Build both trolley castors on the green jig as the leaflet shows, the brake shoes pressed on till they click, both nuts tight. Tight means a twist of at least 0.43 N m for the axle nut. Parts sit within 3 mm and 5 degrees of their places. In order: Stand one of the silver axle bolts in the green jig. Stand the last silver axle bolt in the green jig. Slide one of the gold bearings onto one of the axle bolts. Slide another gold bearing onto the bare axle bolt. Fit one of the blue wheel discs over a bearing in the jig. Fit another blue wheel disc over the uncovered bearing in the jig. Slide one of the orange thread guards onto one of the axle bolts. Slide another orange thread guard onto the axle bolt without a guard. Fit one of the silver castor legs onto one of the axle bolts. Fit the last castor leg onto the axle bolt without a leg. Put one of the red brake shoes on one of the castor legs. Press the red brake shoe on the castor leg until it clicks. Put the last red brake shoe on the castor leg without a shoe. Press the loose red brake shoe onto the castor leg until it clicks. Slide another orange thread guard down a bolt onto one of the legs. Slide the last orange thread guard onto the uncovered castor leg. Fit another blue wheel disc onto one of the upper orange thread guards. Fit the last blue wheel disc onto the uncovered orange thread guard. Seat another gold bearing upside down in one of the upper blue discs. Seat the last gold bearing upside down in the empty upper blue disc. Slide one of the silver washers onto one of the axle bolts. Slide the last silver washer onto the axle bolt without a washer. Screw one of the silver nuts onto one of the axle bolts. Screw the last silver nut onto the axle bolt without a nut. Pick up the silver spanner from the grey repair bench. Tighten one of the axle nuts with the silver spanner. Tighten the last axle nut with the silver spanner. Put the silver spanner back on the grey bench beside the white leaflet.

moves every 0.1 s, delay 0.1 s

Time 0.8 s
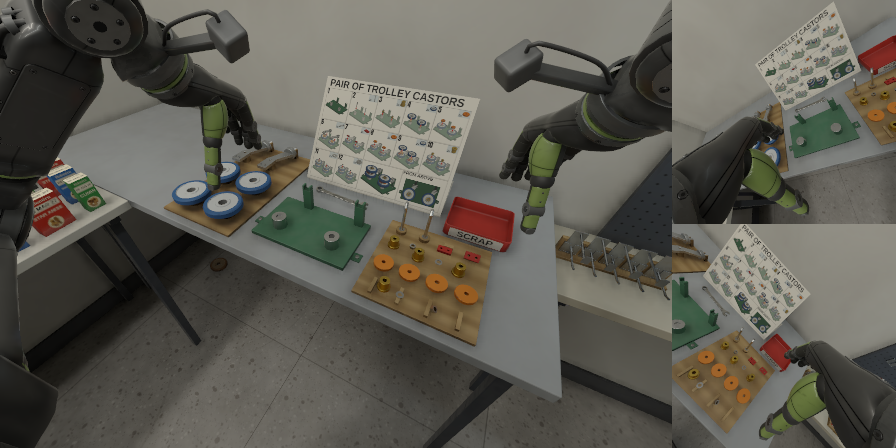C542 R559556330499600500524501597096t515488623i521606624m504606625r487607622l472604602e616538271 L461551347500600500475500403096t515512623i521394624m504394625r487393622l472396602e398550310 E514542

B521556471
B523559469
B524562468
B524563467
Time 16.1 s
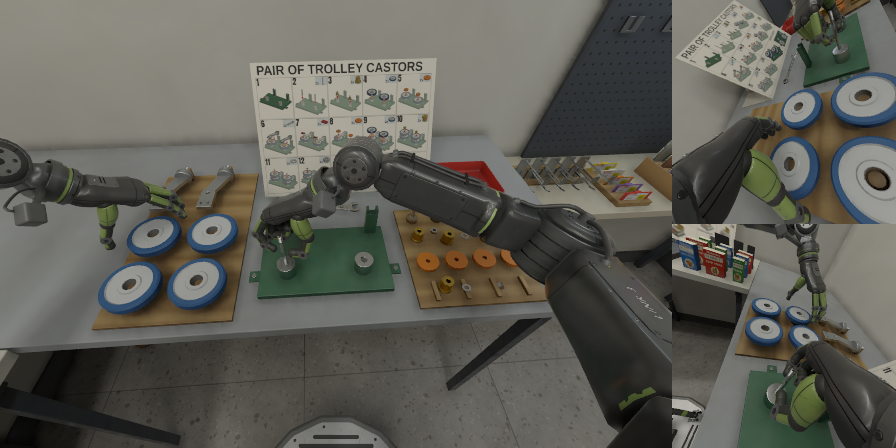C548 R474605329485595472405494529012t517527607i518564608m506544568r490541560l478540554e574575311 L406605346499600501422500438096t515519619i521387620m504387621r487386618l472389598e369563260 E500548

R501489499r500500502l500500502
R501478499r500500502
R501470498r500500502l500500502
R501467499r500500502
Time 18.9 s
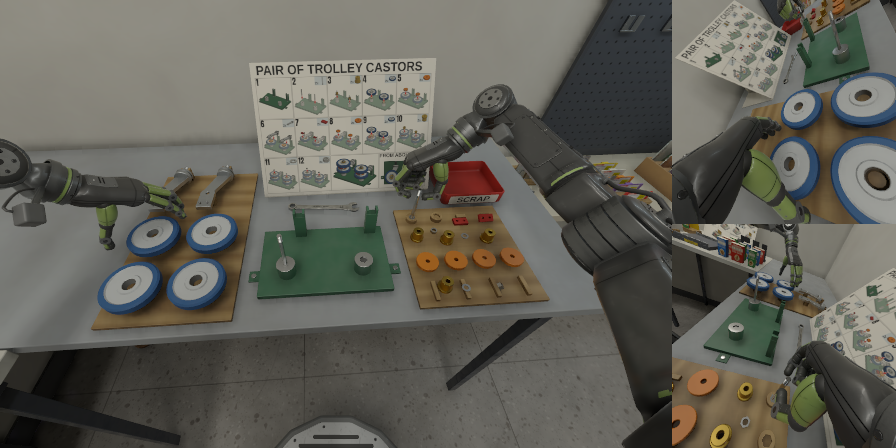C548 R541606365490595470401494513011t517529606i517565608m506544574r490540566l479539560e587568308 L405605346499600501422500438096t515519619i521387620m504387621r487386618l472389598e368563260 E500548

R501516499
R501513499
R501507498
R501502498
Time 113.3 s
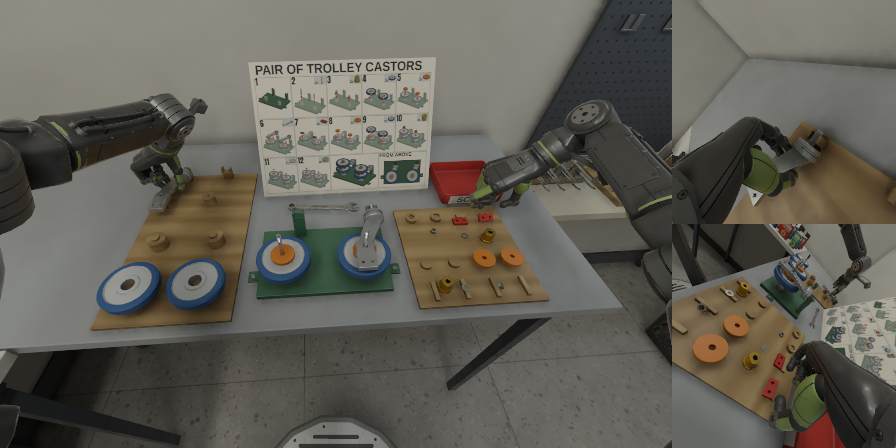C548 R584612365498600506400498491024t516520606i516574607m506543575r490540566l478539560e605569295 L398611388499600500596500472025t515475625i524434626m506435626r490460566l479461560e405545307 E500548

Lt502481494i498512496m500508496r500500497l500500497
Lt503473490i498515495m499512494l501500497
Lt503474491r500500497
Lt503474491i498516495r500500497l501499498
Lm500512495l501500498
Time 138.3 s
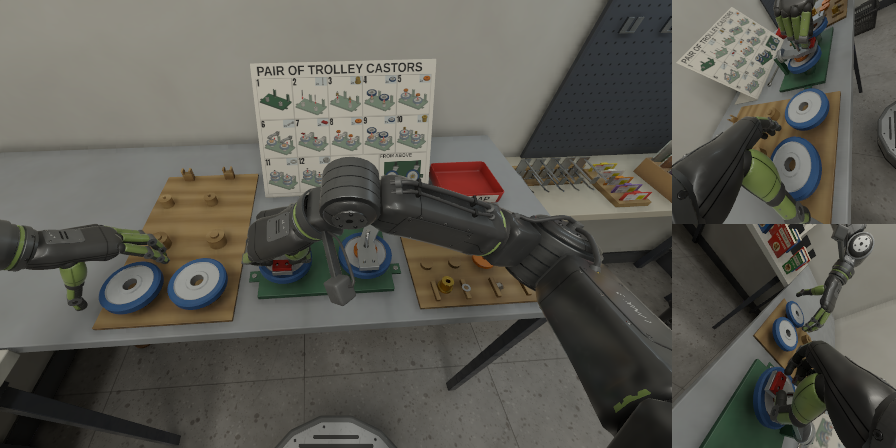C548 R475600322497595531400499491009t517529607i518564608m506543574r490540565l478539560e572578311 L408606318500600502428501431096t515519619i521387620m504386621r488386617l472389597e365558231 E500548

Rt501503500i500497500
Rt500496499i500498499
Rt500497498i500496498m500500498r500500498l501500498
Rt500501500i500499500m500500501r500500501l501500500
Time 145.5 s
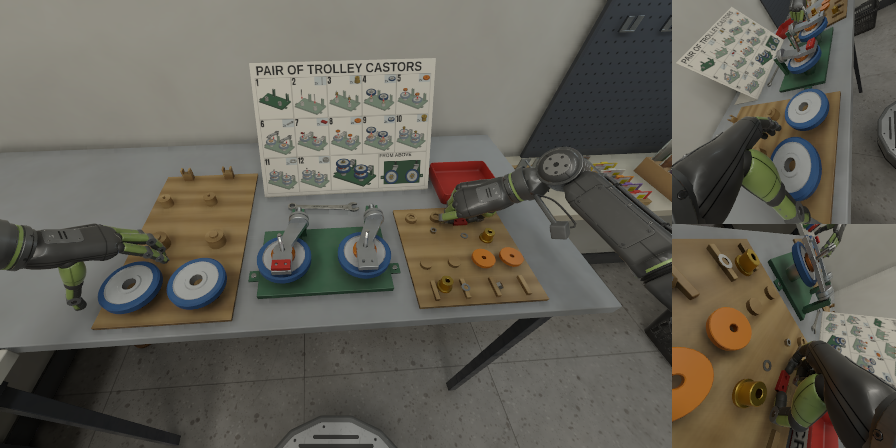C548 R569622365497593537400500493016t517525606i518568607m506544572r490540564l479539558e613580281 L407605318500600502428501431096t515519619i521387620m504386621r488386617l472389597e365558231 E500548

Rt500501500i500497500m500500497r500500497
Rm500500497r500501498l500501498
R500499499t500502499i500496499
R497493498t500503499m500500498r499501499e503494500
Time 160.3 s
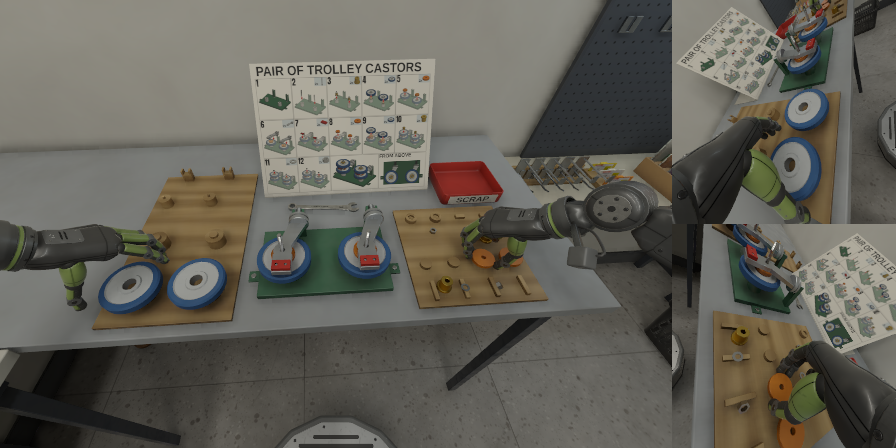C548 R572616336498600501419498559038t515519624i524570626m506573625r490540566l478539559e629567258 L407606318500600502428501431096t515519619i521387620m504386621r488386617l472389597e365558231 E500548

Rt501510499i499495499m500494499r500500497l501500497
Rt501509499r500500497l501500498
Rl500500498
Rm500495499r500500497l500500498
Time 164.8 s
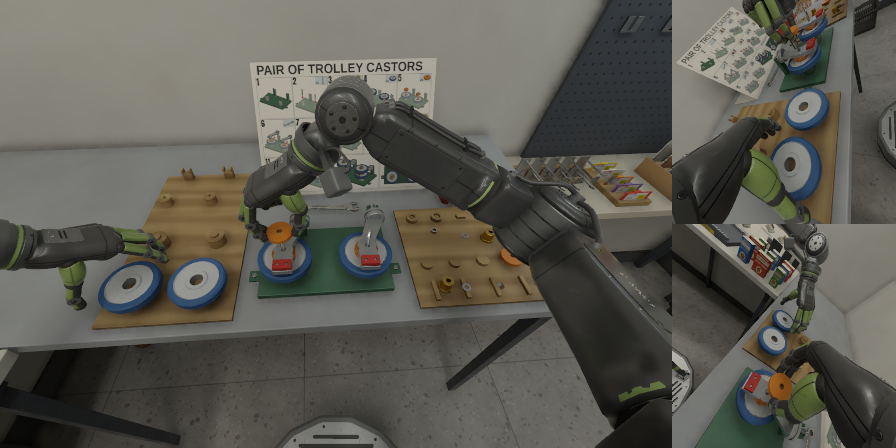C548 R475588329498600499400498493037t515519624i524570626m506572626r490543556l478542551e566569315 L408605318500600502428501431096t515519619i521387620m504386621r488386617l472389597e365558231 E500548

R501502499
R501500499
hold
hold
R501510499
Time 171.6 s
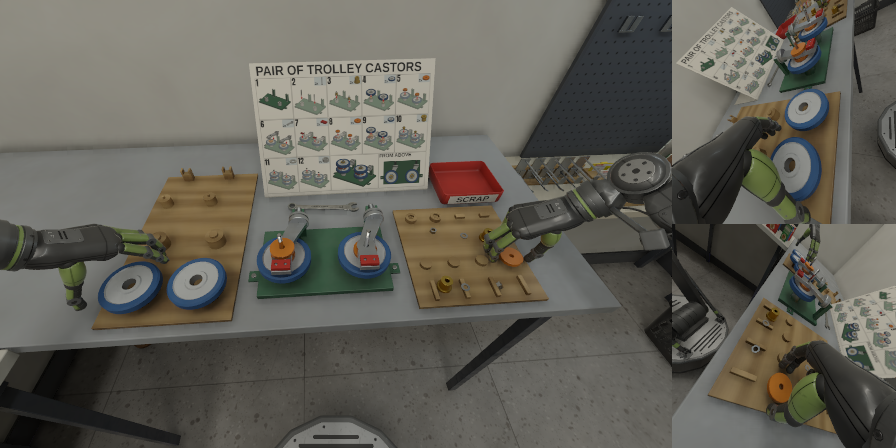C548 R587617337498600500401498511053t515513625i524581626m506581625r490540566l479539560e625572266 L407605318500600502428501431096t515519619i521387620m504386621r488386617l472389597e365558231 E500548

Rt500504500i500494500m500495500
Rt500504500i500494500m500495500
Rt500504500i500494500m500495500
Rt500501500i500493500m500498500
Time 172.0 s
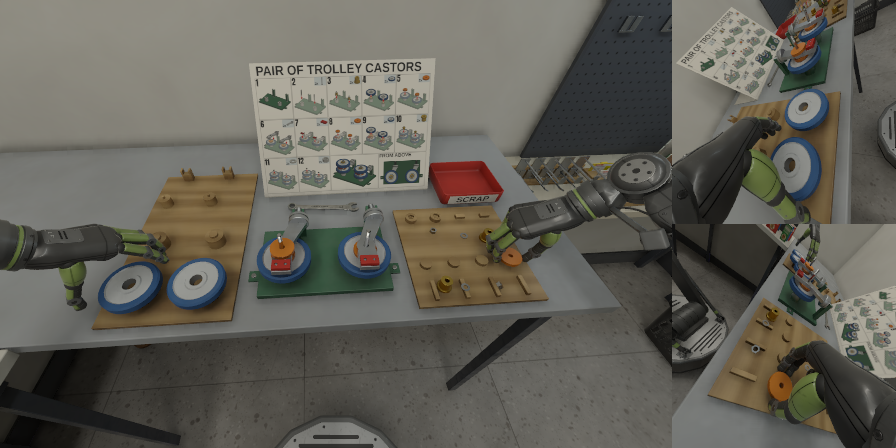C548 R587617337498600500401498511040t515518625i524574626m506574626r490540566l479539560e625572266 L407605318500600502428501431096t515519619i521387620m504386621r488386617l472389597e365558231 E500548

Rt500500499i500496500m500500499
Rt500506499i499498499m500497499r500500499
Rt501512498i499497499m500495499r500500497l500500498
Rt501509499i499498499m500497499l501500497
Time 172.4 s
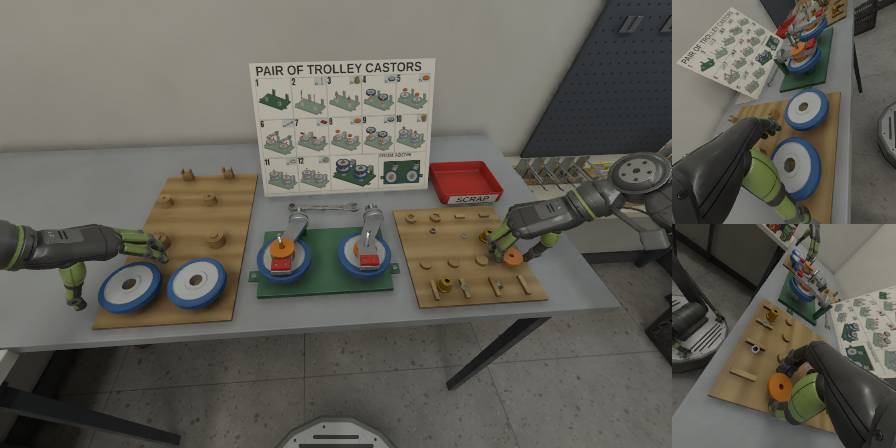C548 R587617337498600500401498511039t515518624i524570626m506572625r490540566l479539560e625572266 L407605318500600502428501431096t515519619i521387620m504386621r488386617l472389597e365558231 E500548

Rt500507499i500497499m500497499r500500497
Rr500500497l501500497
Rr500500497
hold
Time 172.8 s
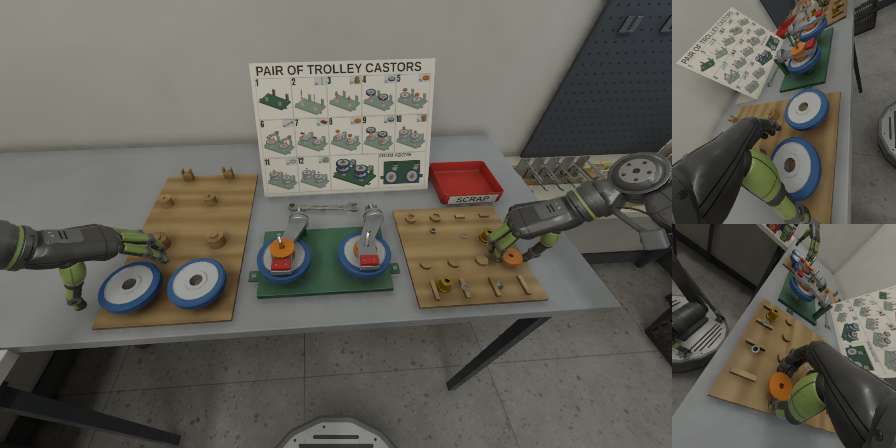C548 R587617337498600500401498511037t515519624i524571625m506572625r491540562l479539556e625572266 L407605318500600502428501431096t515519619i521387620m504386621r488386617l472389597e365558231 E500548

R499498500t501507499m500496499r499501498l500501498
R496493499
R490487499t501508499i499496499r500501498
R475481498500499500500t500508499l500501499e499496506
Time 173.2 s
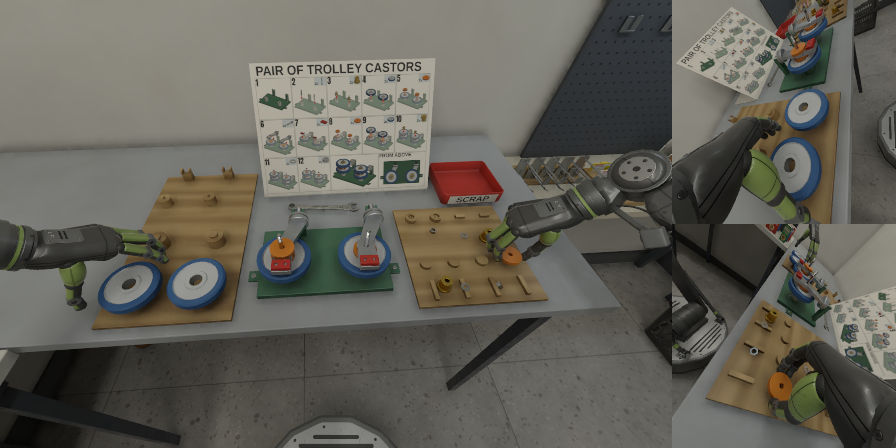C548 R586615337498600500401498511037t515519624i524571625m506572625r490541559l479540554e624572266 L407605318500600502428501431096t515519619i521387620m504386621r488386617l472389597e365558231 E500548

R458478496500497500500r500501499e496497512
R447476496500496500500r499501499l500501499
R444475496500496500500t500509499
R443474496500496500500
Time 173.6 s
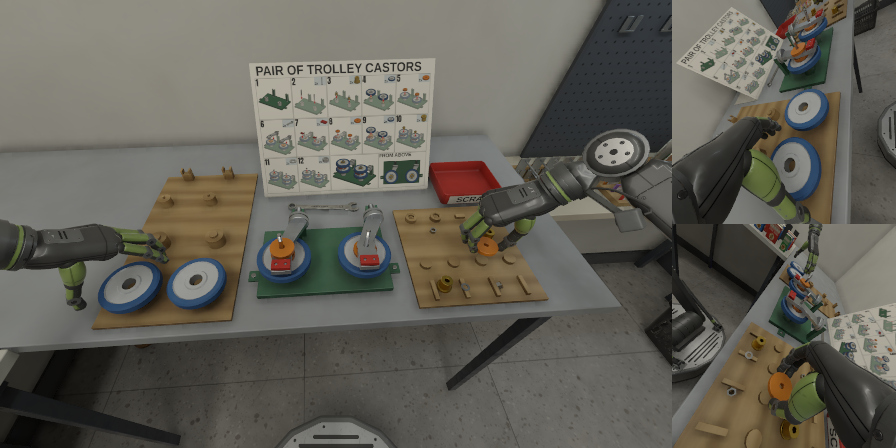C548 R567606336498600500400498506037t515519624i524571625m506572625r490542558l479541552e623572271 L407605318500600502428501431096t515519619i521387620m504386621r488386617l472389597e365558231 E500548

R444474495500496500500m500496499r500501499l500500499
R444475495500496501500
R444475495500496501500m500495499r500501499
R444474496500496501500r500501499
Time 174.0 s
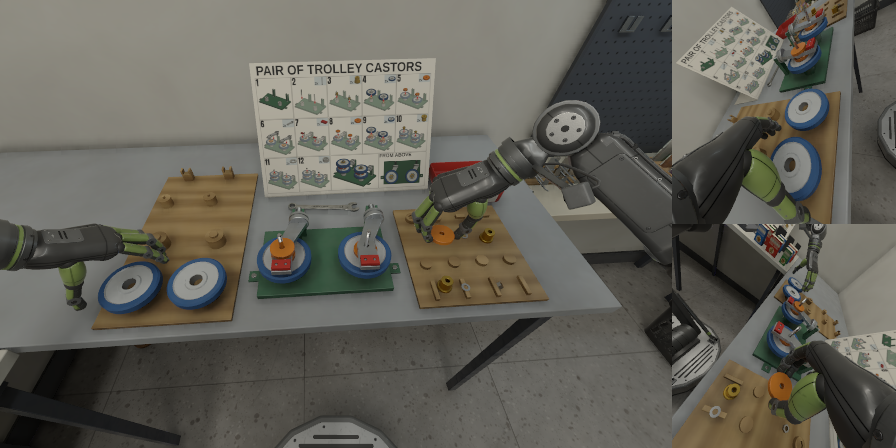C548 R542595334498600500400498500037t515519624i524571625m506572625r490542557l478541552e614573284 L407605318500600502428501431096t515519619i521387620m504386621r488386617l472389597e365558231 E500548

R444475495500496500500e468492535
R447478495500497500500
R453482496500497501500
R468494497
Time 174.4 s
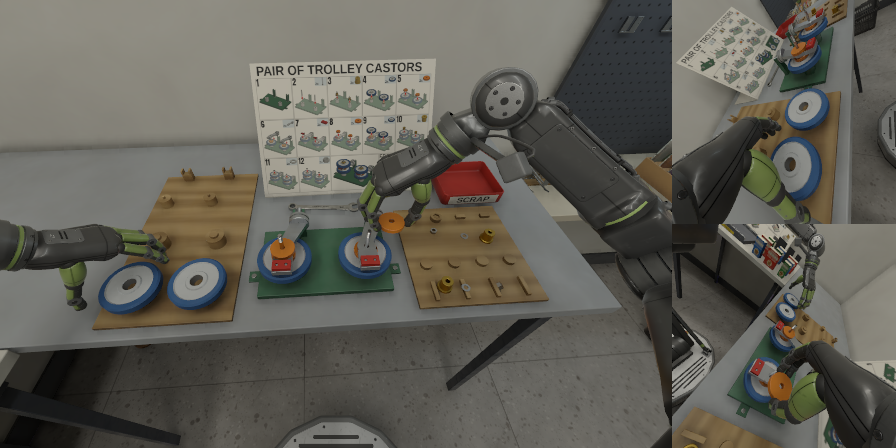C548 R519585333498600499400498495037t515519625i524571625m506572625r490543556l478541551e601571299 L407606318500600502428501431096t515519619i521387620m504386621r488386617l472389597e365558231 E500548

R484506498500499501500
R495508498
R500505498
R501502499
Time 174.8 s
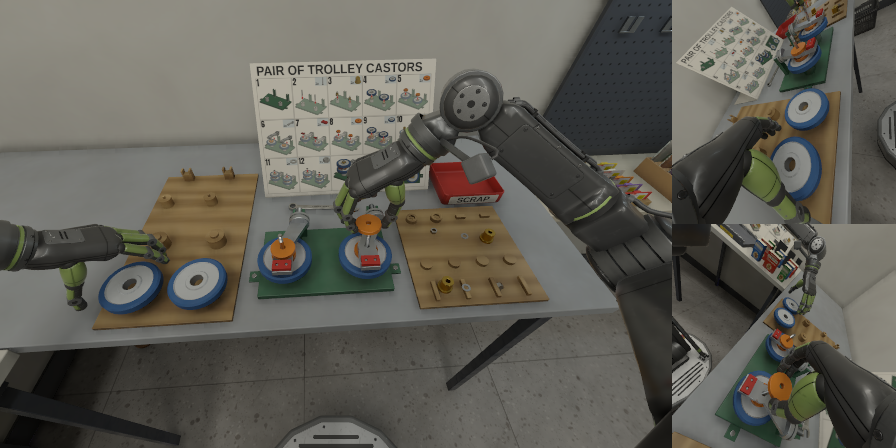C548 R512587332498600499400497493037t515519625i524571625m506572625r490543556l478541551e594571303 L408606318500600501428501431096t515519619i521387620m504386621r488386617l472389597e365558231 E500548

R501501499
R501500499
R501500499
hold
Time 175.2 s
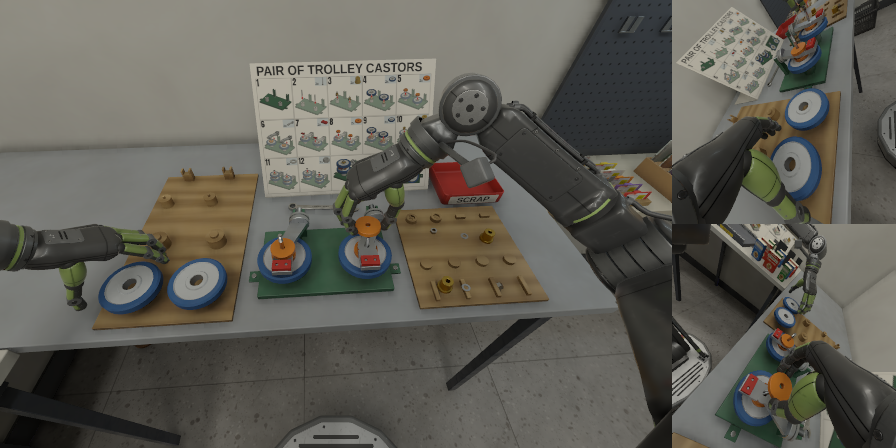C548 R512588332497600499400497493037t515519625i524571625m506572625r490543556l478541551e594572303 L407606318500600502428501431096t515519619i521387620m504386621r488386617l472389597e365558231 E500548

hold
hold
hold
R502499499
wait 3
R503500499501500500500
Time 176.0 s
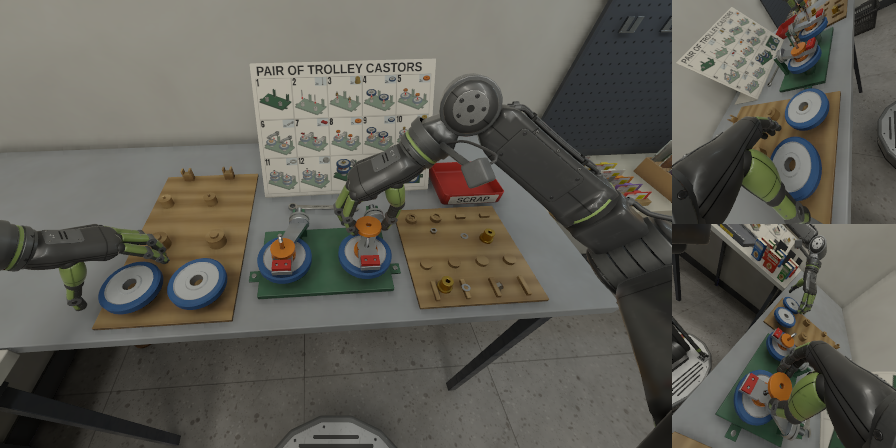C548 R512588332497600499400497493037t515519625i524571625m506572625r490543556l478541551e594572303 L407606318500600502428501431096t515519619i521387620m504386621r488386617l472389597e365558231 E500548

R504502499
R503503499
R501504499
R501504499
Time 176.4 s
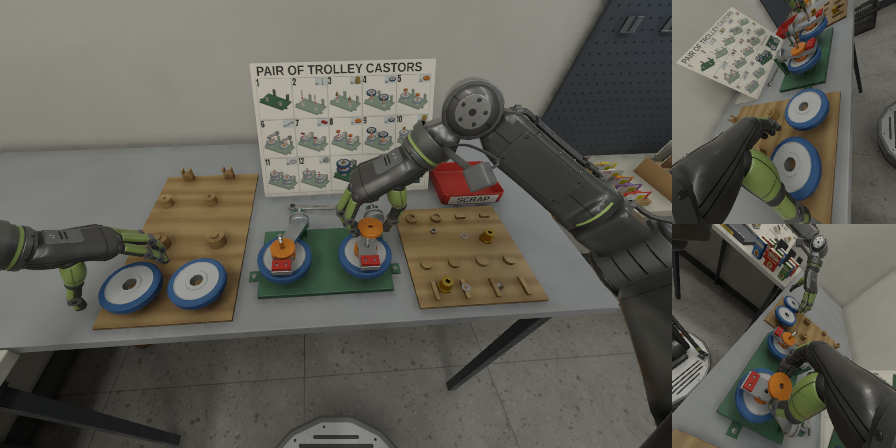C548 R513589332497600500400497493037t515519625i524571625m506572625r490543556l478541551e595572302 L407606318500600502428501431096t515519619i521387620m504386621r488386617l472389597e365558231 E500548

R501504499
hold
R501500499
hold
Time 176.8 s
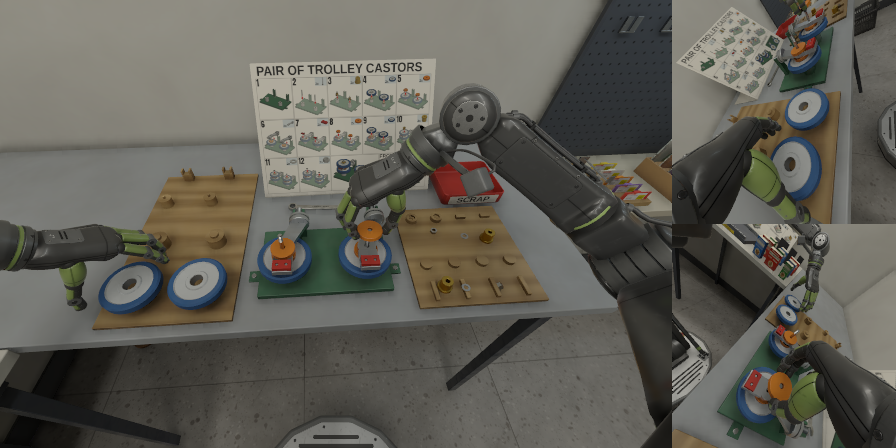C548 R513591332497600499400497493037t515519625i524571625m506572625r490543556l478541551e595573302 L407606318500600502428501431096t515519619i521387620m504386621r488386617l472389597e365558231 E500548

hold
R500510499
R499520499
R499521499
R499516498t501507499i500497500m500496499
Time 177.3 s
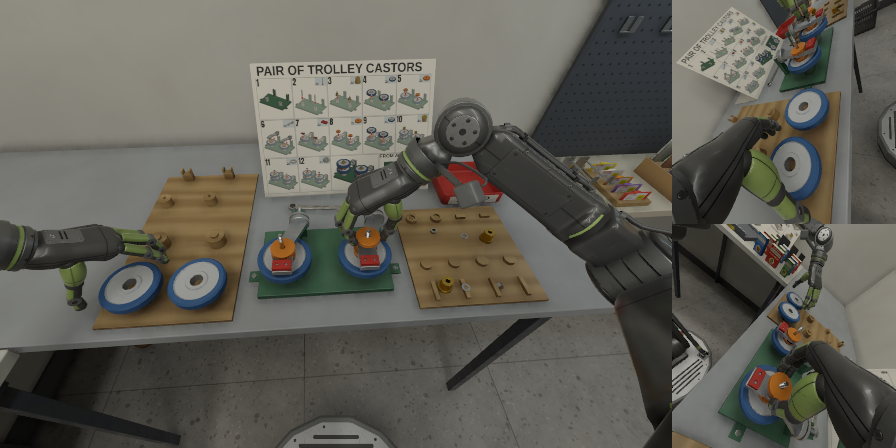C548 R512596332497600499400497493037t515519625i524571625m506572625r490543556l478541551e596576301 L407606318500600502428501431096t515519619i521387620m504386621r488386617l472389597e365558231 E500548

R500509499t500502500i500499500m500499500
R501502499t500499500i500501500m500501500
Rt500497500i500503500m500503500
Rt500495500i500505500m500505500
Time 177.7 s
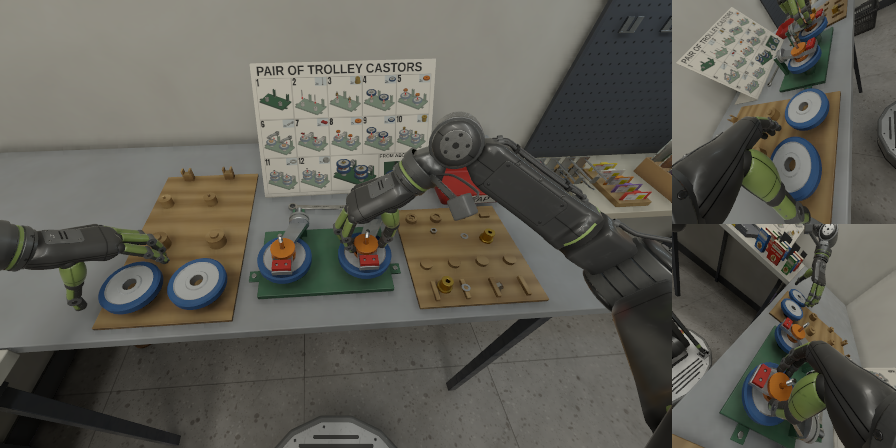C548 R512600332497600500400497493040t515518625i524572625m506573625r490543556l478541551e596578300 L407606318500600502428501431096t515519619i521387620m504386621r488386617l472389597e365558231 E500548

Rt500494500i500508500m500508500r500498503l500499502
Rt500496500m500506500r500499503l501498505
Rt500499500i500504500m500503500r500498506l500499504
Rr500499505
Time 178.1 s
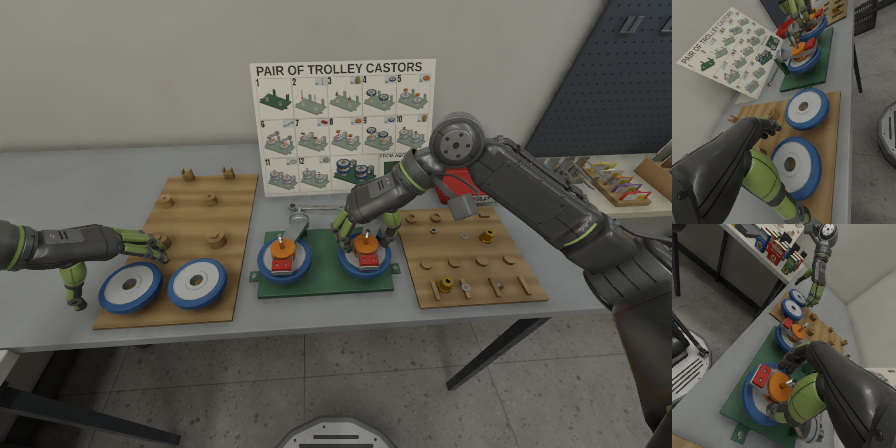C548 R512600332497600500400497493053t515512625i524580625m506581625r490542559l478539555e596578300 L407606318500600502428501431096t515519619i521387620m504386621r488386617l472389597e365558231 E500548

Rr500500503l500500502
Rr500500502
Rr500500502l501500502
hold
R501497499r500500502l500500502 L501500499
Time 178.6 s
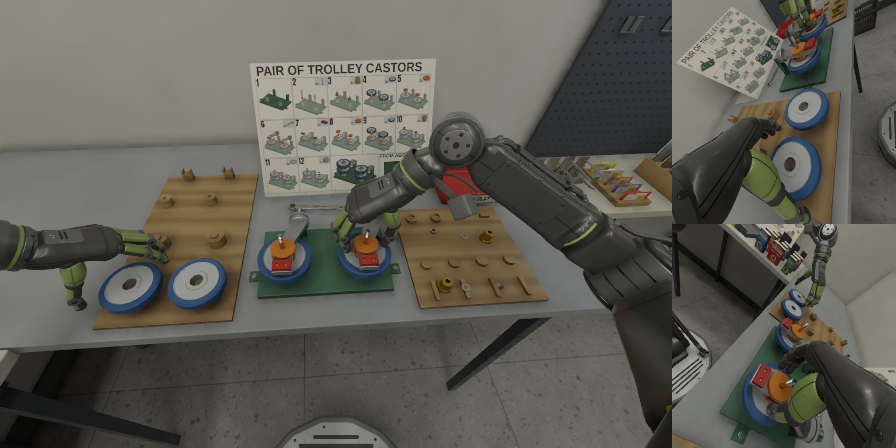C548 R512599332497600500400497493053t515513625i524580625m506581625r490541565l479540558e596578300 L407606318500600502428501431096t515519619i521387620m504386621r488386617l472389597e365558231 E500548

R501489499 L501505499
R501479499 L502511498
R501472499 L502513498
R502469499l501500500 L501511499t500496503i500506503m500505503r500505503l500509506
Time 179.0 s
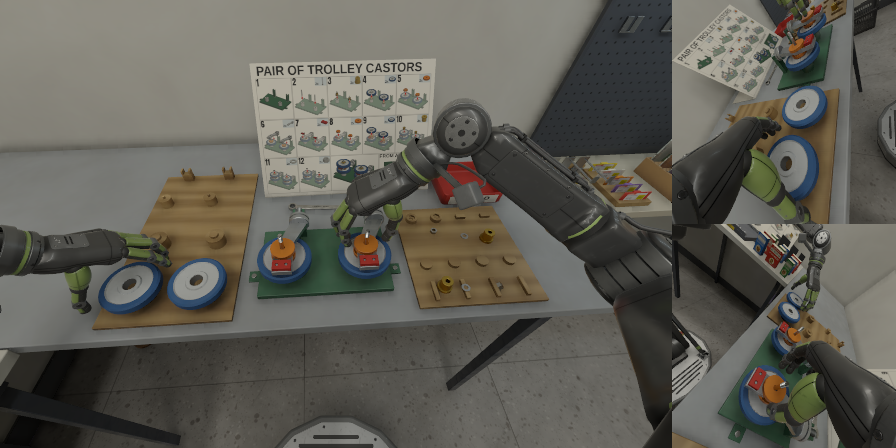C548 R512594332497600500400497493053t515513625i524580625m506581625r490541566l478539559e595576301 L408609317500600501428501431096t515519619i521387620m504386621r488386617l472389597e365558231 E500548

R510471502 L501506499t500495503
R522478505500501500500t500505500i500495500m500495500 Lt500493503i500505503m500506503r500505503
R538495509500503500500e523494486 Lt500493502i500504502m500506501r500505502
R551512513500504500500t500505500i500495500m500495500 L501498499t500495502i500505502m500505501r500506501
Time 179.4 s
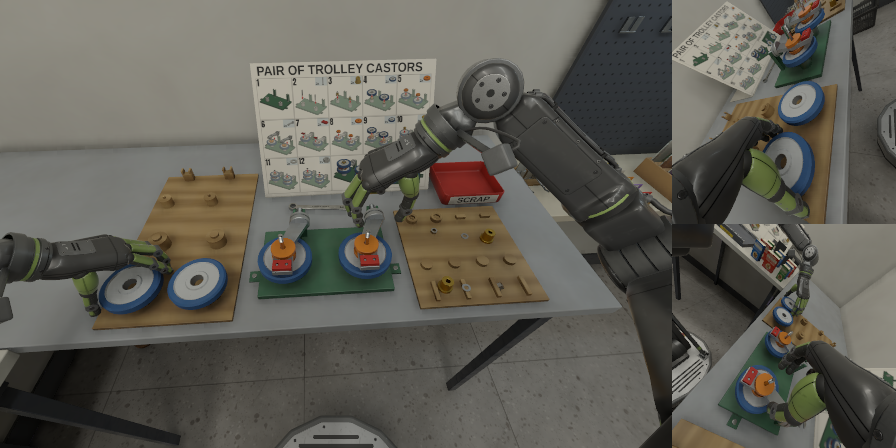C548 R518583334497600500400497494048t515515625i524578626m506578625r490541566l479539559e597570302 L408612317500600501428501431096t515513622i521392623m504392625r488391621l472397603e365558231 E500548

R557522514500504500500t500505500i500496500m500496500 Li500505502m500504501r500505501
R557523515500504500500t500504499m500498499r500500499 Lt500501500m500506500r500505500l500497498
R556523515500504500500t500502500m500498500r500499500 Lt500503499i500498499r500505500
R556523515500504500500 Lt500498501i500502501m500499500r500504500
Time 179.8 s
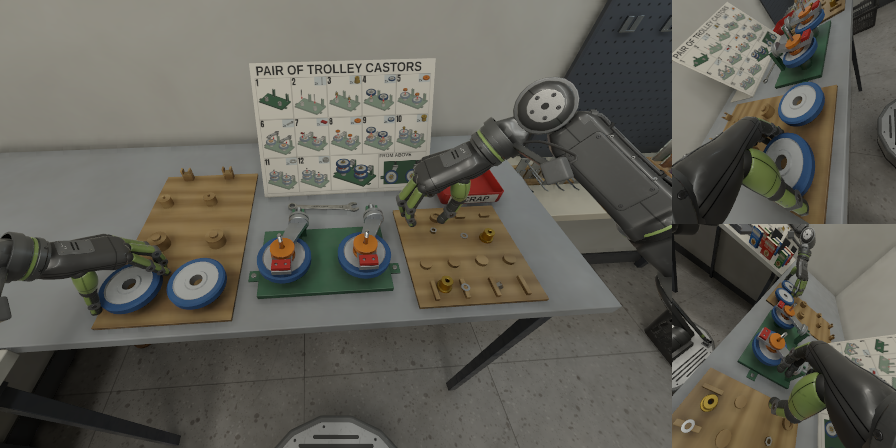C548 R542592341497600500400497501038t515521624i524573625m506574625r490541566l479539559e609572291 L407611317500600502428501431096t515513623i521396625m504398625r488399622l472396602e365558231 E500548

R556523514500504500500 Lt500490503i500504501m500498500l500498499
R555523514500504500500 Lt500484504i500506502m500500501r500501500
R554522514500504500500 Lt500484504i500507502m500504501
R550521513500504499500e506498492 Lt500485503i500509502m500507500r500503500l500502501
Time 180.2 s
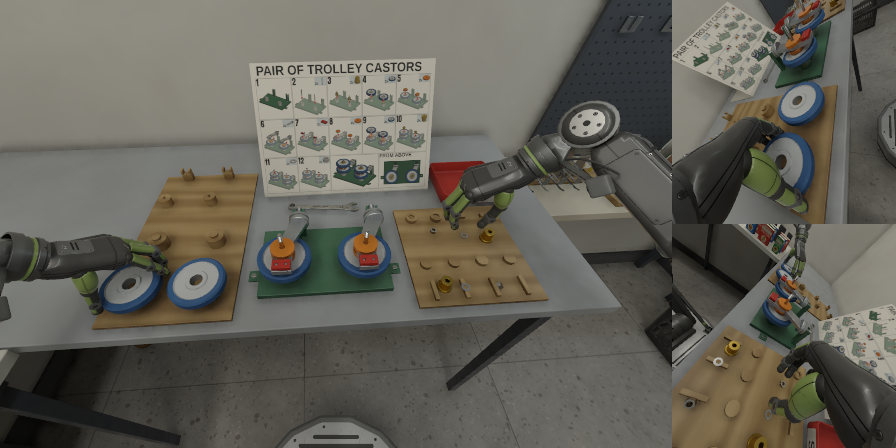C548 R566603347497600500400497507037t515521625i524573625m506573625r490540566l479539559e615573283 L407611317500600502428501431096t515510624i521397625m504397625r488401622l472393601e365558231 E500548

R538515510500503499500e504496496 Li500511502r500503500
R525509506 Li500510502
R512504503 Li500507502m500505501r500503500l500499499
R503500500501501500500
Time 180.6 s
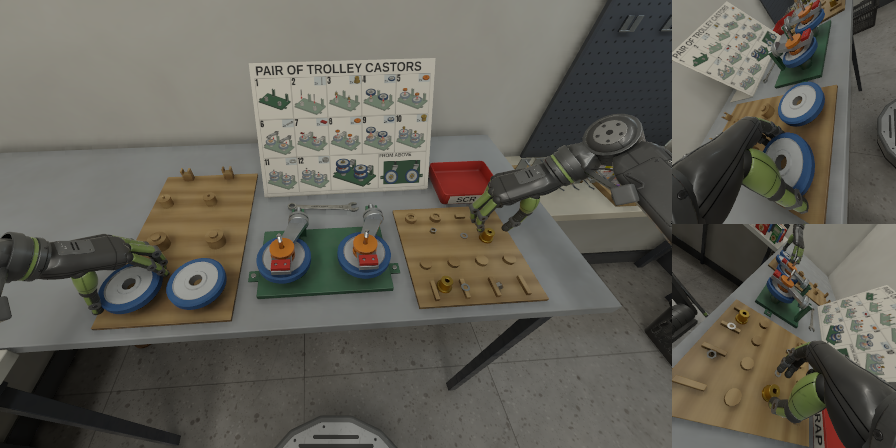C548 R580609351497600499401497510037t515521625i524573625m506573625r490540566l479539559e617573280 L407611317500600501428501431096t515510624i521399625m504398625r488402621l472395602e365558231 E500548

R500499499
R500499499
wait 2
R499499499
R499499500
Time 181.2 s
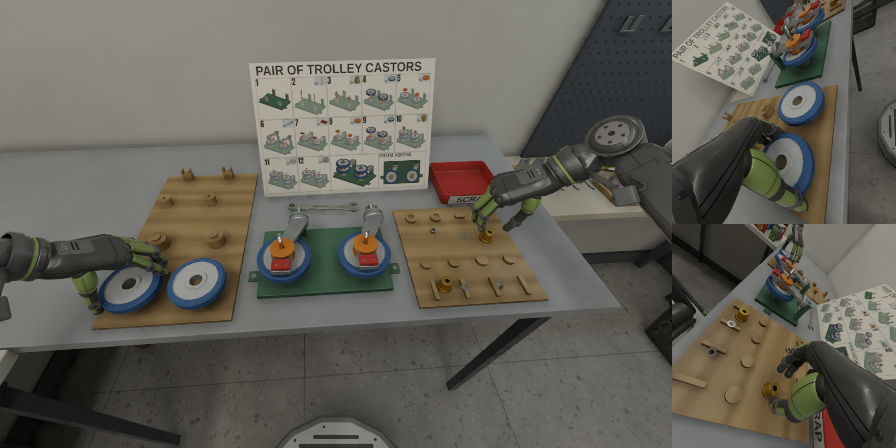C548 R581609351497600500401497511037t515521625i524573625m506573625r490540566l479539559e617573280 L407611317500600501428501431096t515509624i521398625m504398625r487402621l472394601e365558231 E500548

hold
hold
R500499499
hold
L500495499
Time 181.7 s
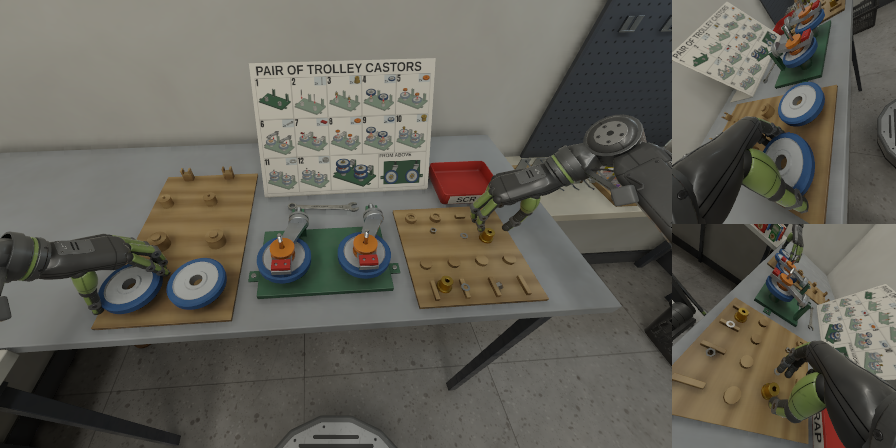C548 R580609351497600500401497511037t515521625i524573625m506573625r490540566l479539559e617573280 L407611317500600501428501431096t515509624i521398625m504398625r487402621l472394601e365558231 E500548

L500486499
L507478501
L519473503500501500500
L535472506500503500500
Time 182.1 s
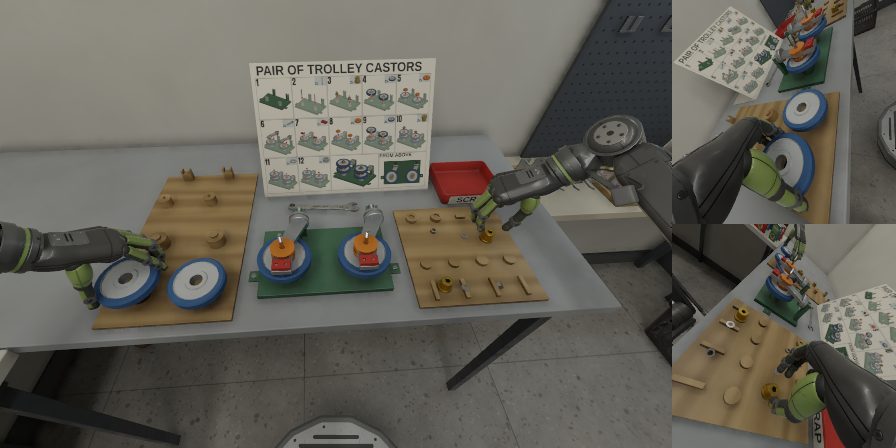C548 R580609351497600500401497511037t515521625i524573625m506573625r490540566l479539559e617573280 L410605318500600501428501431096t515509624i521398625m504398625r487402621l472394601e365557231 E500548

L551474508500504500500
L561476510500505500500
L563477510500505500500t499486503i499508502r501504501l500499500
L563476510501505500500e512465554
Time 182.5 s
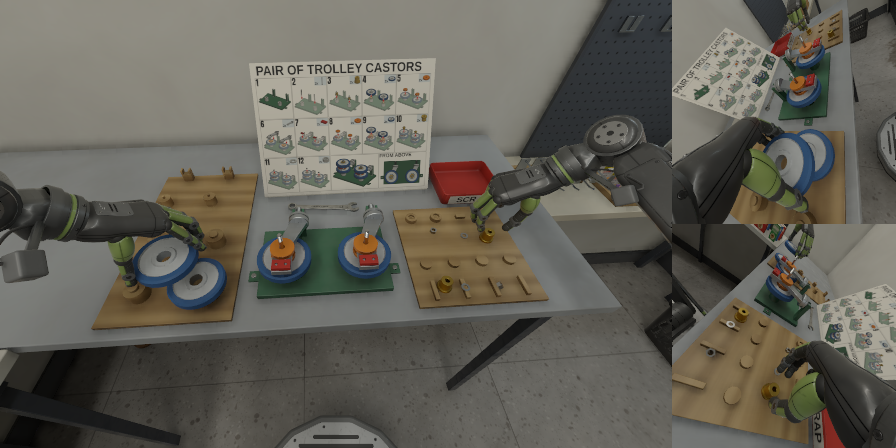C548 R580609351497600500401497511037t515521625i524573625m506573625r490540566l479539559e617573280 L432595322499600501423500436096t515509624i521398625m504398625r488402621l472394601e365550246 E500548

L563476509501505499500
L562476509500504499500r500502500l500502501
L562477510500504499500
L555486509500504500500e534472547
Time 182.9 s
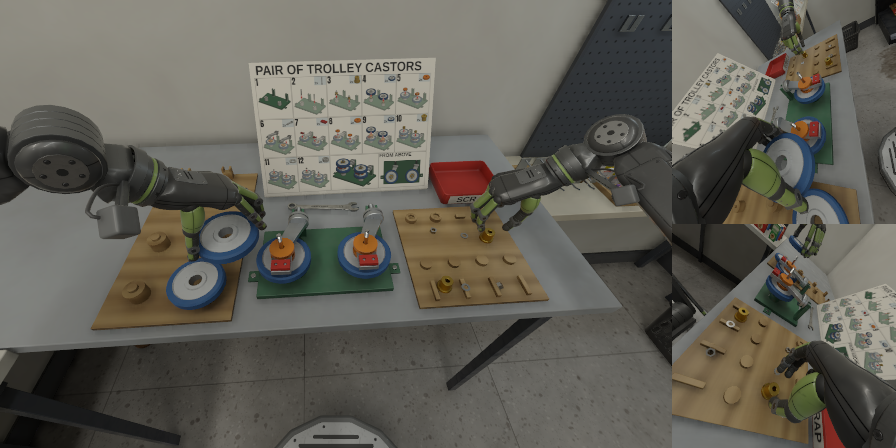C548 R580609351497600500401497511037t515521625i524573625m506573625r490540566l479539559e617573280 L459585326499600501419500441096t515510624i521398626m504398626r488403622l472395602e373534270 E500548

L543503506500503500500m500504500l500499499e529483536
L526511503501502499500e520494523
L509506501
hold
